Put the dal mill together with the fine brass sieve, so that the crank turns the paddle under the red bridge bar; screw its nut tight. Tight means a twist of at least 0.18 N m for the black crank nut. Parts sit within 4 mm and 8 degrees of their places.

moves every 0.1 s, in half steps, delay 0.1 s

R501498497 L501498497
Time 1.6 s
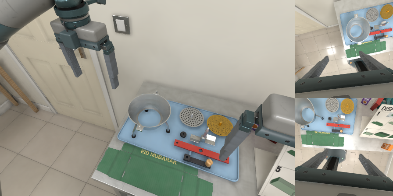C548 R554583279500600500591500459128e624555251 L459580344500600500591500459128e384551334

B500505501
B499517505
B498532509
B498545513
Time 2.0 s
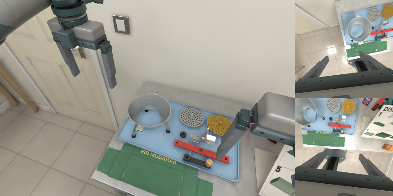C548 R551584280499600500592501460128e621555253 L455580345499600500592501460128e381551335

R482496503 L482502503 B497553516
B497556517
B497552515
B498542512
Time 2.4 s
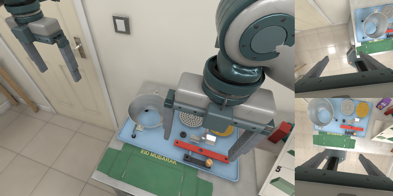C548 R523583293500600500593500465128e598555267 L424581353500600500594500465128e354551338

B499528509
B500512504
hold
hold
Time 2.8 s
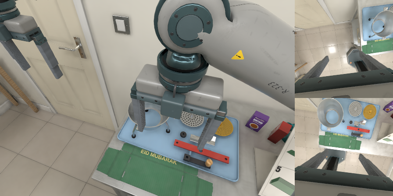C548 R512583297500600500594500466128e585555274 L412580356501600500594499466128e339551340

hold
hold
hold
hold
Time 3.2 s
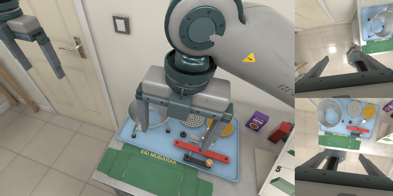C548 R513583297500600500594500466128e585555275 L413580355500600500594500466128e339551340

hold
hold
hold
hold
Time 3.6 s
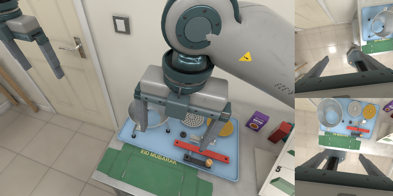C548 R513583297500600500594500466128e584555275 L413580355500600500594500466128e339551340

hold
R513510508500500500460e511504488
R531524521500500500460e522504471
R551544537500500500460e537502449
